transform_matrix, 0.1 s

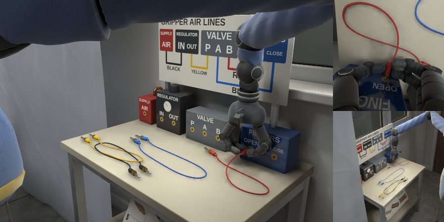R 697 -485 39, 3 0 -100, 23 97 0, 16, tips 0 -20 158, 15 18 159, -15 18 160. Camera -191 -627 447, 87 40 -29, 42 -91 -1
matrix: -0.971 0.235 0.033 0.697 0.235 0.972 -0.003 -0.485 -0.033 0.005 -0.999 0.039; gripper: 0.016; thumb: 0.000 -0.020 0.158; index: 0.015 0.018 0.159; middle: -0.015 0.018 0.160

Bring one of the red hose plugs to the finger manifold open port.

matrix: -0.952 0.305 0.032 0.690 0.305 0.952 -0.004 -0.481 -0.032 0.006 -0.999 0.038; gripper: 0.020; thumb: 0.000 -0.022 0.159; index: 0.015 0.019 0.160; middle: -0.015 0.021 0.160
